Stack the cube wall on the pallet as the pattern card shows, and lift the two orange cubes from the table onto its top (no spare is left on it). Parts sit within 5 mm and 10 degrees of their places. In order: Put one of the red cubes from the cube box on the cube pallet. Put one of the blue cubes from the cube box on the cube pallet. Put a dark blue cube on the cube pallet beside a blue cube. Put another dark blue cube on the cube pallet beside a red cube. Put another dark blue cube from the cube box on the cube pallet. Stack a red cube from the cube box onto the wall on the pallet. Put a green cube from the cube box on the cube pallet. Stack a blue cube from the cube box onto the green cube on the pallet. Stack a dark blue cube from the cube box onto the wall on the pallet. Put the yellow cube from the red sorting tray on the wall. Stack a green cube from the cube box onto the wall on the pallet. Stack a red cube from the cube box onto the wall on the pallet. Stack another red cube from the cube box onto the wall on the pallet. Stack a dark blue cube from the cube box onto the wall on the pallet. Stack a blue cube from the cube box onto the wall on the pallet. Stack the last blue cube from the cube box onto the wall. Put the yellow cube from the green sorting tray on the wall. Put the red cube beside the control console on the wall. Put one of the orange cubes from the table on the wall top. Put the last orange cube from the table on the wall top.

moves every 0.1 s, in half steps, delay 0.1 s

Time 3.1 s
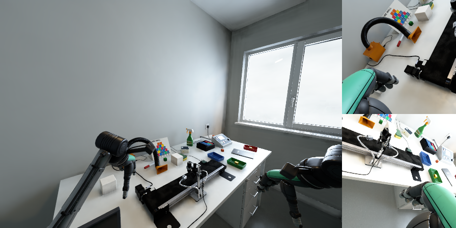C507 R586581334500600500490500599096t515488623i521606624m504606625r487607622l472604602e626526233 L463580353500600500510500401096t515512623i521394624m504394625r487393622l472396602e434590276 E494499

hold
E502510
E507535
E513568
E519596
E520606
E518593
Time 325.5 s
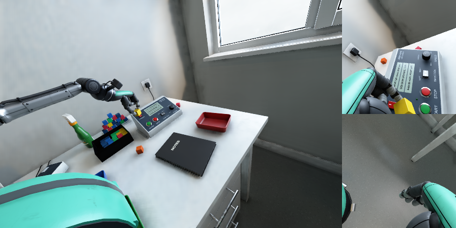C529 R561650164476594477567533566096t515488623i521606624m504606625r487607622l472604602e573524118 L438554378507599510475511404011t515471624i515435625m506455563r490458556l478458551e391505274 E548515

L426490545502460500500
L426490547500460500500
L430492547500460502500
L432492547500460502500
L432494547502458502500
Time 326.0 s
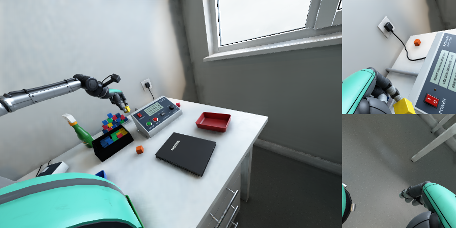C529 R561650164476594477567533566096t515488623i521606624m504606625r487607622l472604602e573524118 L421552390503599512509511401011t515471624i515435625m506455563r490458556l478458551e395502280 E548515

L432494547500460500500e524490541
L430498549500462500500
L432504551500466498500
L434512553500468498500
L432514551498468498500
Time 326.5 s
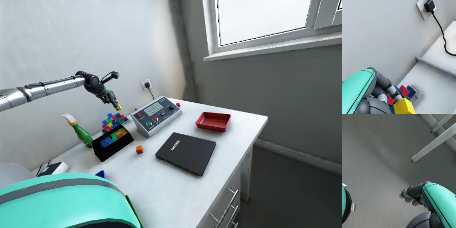C529 R561650164476594477567533566096t515488623i521606624m504606625r487607622l472604602e573524118 L404551403500599512540511409011t515471624i515435625m506455563r490458556l478458551e400503292 E548515

L430514551498468498500
L430512549498470498500
L434512547500472498500
L442512543500480498500
L454512536
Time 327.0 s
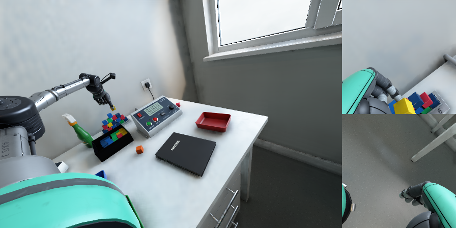C529 R561650164476594477567533566096t515488623i521606624m504606625r487607622l472604602e573524118 L387554416500600509563507422011t515471624i515435625m506455563r490458556l478458551e408515308 E548515

L467514527
L479514519
L490514510
L498510504
L500506502
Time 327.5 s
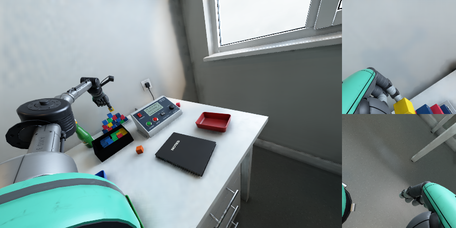C529 R561650164476594477567533566096t515488623i521606624m504606625r487607622l472604602e573524118 L381558421500600509564507424011t515471624i515435625m506455563r490458556l478458551e414520314 E548515

hold
L500500500
hold
hold
L504502500500498502500
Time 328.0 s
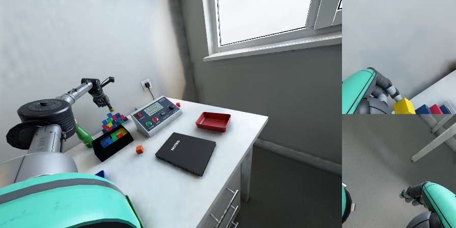C529 R561650164476594477567533566096t515488623i521606624m504606625r487607622l472604602e573524118 L381559421500600510564507424011t515471624i515435625m506455563r490458556l478458551e414520314 E548515

L506508500500496504500
L506512500
L502514500
L502518500
L502520500
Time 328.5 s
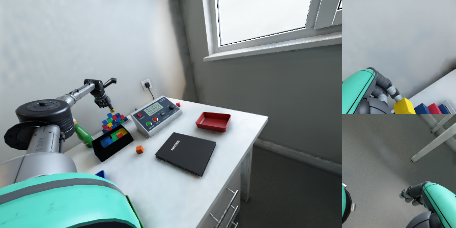C529 R561650164476594477567533566096t515488623i521606624m504606625r487607622l472604602e573524118 L382561421498600510565509425011t515471624i515435625m506455563r490458556l478458551e413520314 E548515

L502518500
L500514500
L500510502
L500508502
Lt500487496r500499500
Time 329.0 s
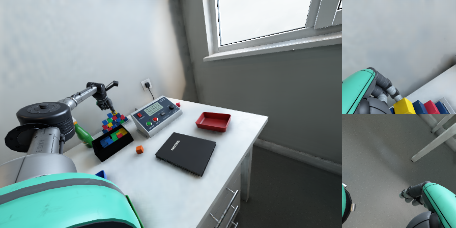C529 R561650164476594477567533566096t515488623i521606624m504606625r487607622l472604602e573524118 L382565422498600510565509425011t515471624i515435625m506455563r490458556l478458551e412522314 E548515

hold
hold
hold
hold
L498500498500498502500
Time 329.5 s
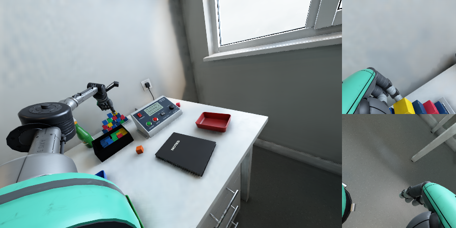C529 R561650164476594477567533566096t515488623i521606624m504606625r487607622l472604602e573524118 L382566422498600510565509425010t514471624i515435625m506455563r490457556l478458550e412522314 E548515

L496502498502496502500
L496504498
L498506498
hold
L500504500
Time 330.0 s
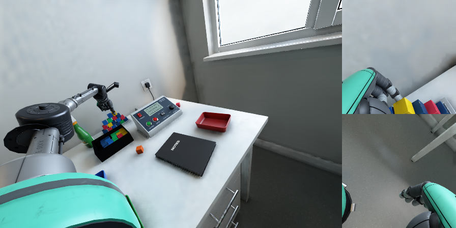C529 R561650164476594477567533566096t515488623i521606624m504606625r487607622l472604602e573524118 L382566421497599511567510426010t514470624i515435625m506455563r490457556l478458550e411522313 E548515

hold
hold
Lt502488497
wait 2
Lt501494499i501506499
Lt499500500i500500501
Lt500501500i500499500
Lt500502500i500499500
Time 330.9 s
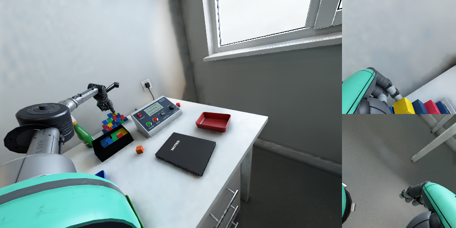C529 R561650164476594477567533566096t515488623i521606624m504606625r487607622l472604602e573524118 L382567421497599510567510426012t514471624i515433626m506455563r490457556l478458550e411522313 E548515

Lt500502500i500498499
Lt500503500i500497500
Lt500507500i500494500m500501504r500501504l500501503
Li500496500m500500506
Lm500500506r500502507l501502506
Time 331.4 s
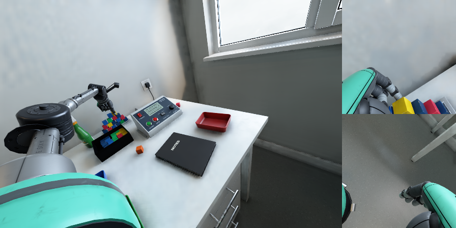C529 R561650164476594477567533566096t515488623i521606624m504606625r487607622l472604602e573524118 L382567421497599510567510426021t514478624i515428625m506456566r490458559l478459553e411522313 E548515

Lt501502500m500500506r500500504l500501503
L500496500m500501505r500499503
L500488500m500501504r500500502l501501503
L502472498r500500502
L506454498l501501503
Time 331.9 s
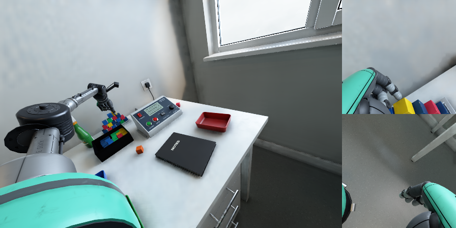C529 R561650164476594477567533566096t515488623i521606624m504606625r487607622l472604602e573524118 L382565421497599510566510426023t515480624i515427625m506456573r490459564l479461558e412521313 E548515

L520444499498502502500m500500501r500501501
L542448500498508504500r500501501e512464497
L566460505498514508500
L582480512496518508500r500501501
L591490518496520510500
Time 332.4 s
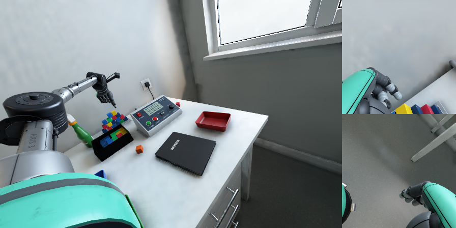C529 R561650164476594477567533566096t515488623i521606624m504606625r487607622l472604602e573523118 L393553421493599509560511421023t515480624i515427625m506457574r490459566l479461559e414513312 E548515

L593494518494522510500
L593492514496524510500
L594492512496524510500
L593494514496524510500
L595496516496522510500
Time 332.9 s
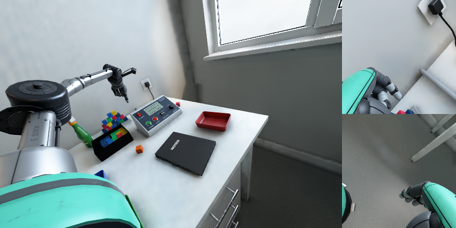C529 R561650164476594477567533566096t515488623i521606624m504606625r487607622l472604602e573523118 L417552424485599507542513410023t515480624i515427625m506457574r490460566l479461559e421508314 E548515

L595498518496522510500
L595496518496522508500
L593496518496522508500e551488518
L591496518498522508500
L589496520498520508500
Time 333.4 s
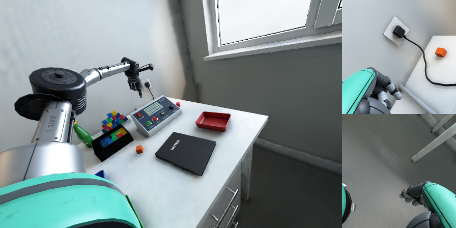C529 R562650165476594477567533566096t515488623i521606624m504606625r487607622l472604602e573524118 L441552428478597507523512403023t515480624i515427625m506457574r490460566l479461559e434506319 E548515

L589502520498518506500
L593502522500518506500
L595502520500518506500
L595500518500518506500
L593504514500516506500
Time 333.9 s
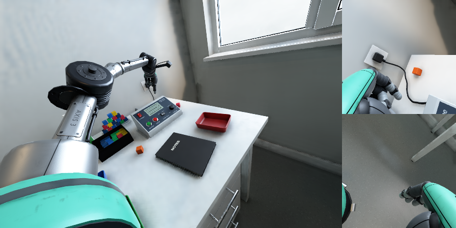C529 R561651165476594477567533566096t515488623i521606624m504606625r487607622l472604602e573524118 L464552432474596510507512401023t515480624i515427625m506457574r490460566l479461559e450509323 E548515

L593506514502516506500
L591502516502518506500
L585508516500516506500
L572522511500514504500
L554540506500510502500
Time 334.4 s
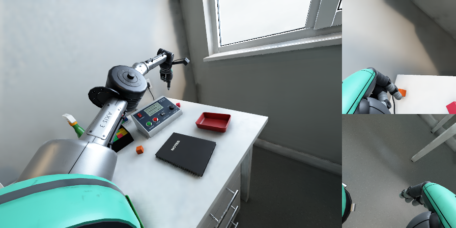C529 R561651164476594477567533566096t515488623i521606624m504606625r487607622l472604602e573524118 L486555435470595513493512401023t515480624i515427625m506457574r490460566l479461559e468520325 E548515

L528548505
L512556503
L504560500
L502560498
L500556498
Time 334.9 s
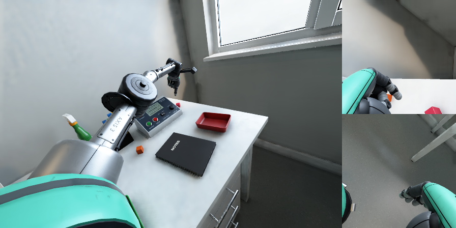C529 R561651164476594477567533566096t515488623i521606624m504606625r487607622l472604602e573524118 L490569435470594514490512401023t515480624i515427625m506456574r490460566l479461559e469523326 E548515

L500546498
L498534498
L500520496
hold
hold
